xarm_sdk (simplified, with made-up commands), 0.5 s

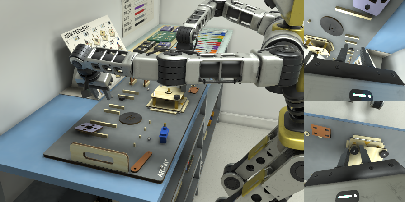R 386 -30 78, 0 0 -100, -40 92 0, 31. L 613 213 107, 2 -53 -85, 100 4 0, 37. Base. Camera 97 1110 588, 31 -84 -44, -94 -35 1
right.set_servo_cartesian([385.7, -30.1, 78.0, 179.9, 0.1, -156.7])
right.set_gripper_position(242)
left.set_servo_cartesian([613.0, 212.8, 106.7, -180.0, 32.1, 92.1])
left.set_gripper_position(286)
base.move(0.0, 0.0, 0.0)

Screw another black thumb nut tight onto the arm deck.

right.set_servo_cartesian([385.9, -30.3, 78.1, 179.9, 0.1, -110.5])
left.set_servo_cartesian([612.9, 213.1, 106.7, -180.0, 32.1, 92.1])
base.move(-0.1, 0.0, 0.0)
